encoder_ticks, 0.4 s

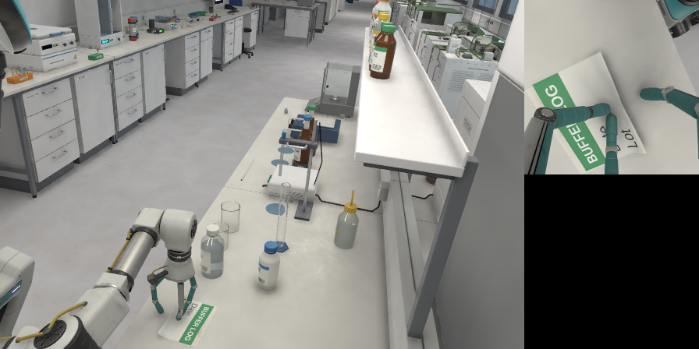R joints 128 5 -82 96 113 -97 -25, 539 155 13, -4 0 -100, -50 87 2, 31, tips 0 -9 200, 42 24 200, -8 4 200. Torso joints 133. Base. Camera 889 -651 890, -16 88 -45, 97 21 7
3510,2100,1114,3141,3335,946,1759,31,0,-9,200,42,24,200,-8,4,200,133,0,0,2048

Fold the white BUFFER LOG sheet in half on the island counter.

3528,2096,1132,3121,3352,924,1755,42,0,-31,199,23,13,200,-27,15,199,133,0,0,2048
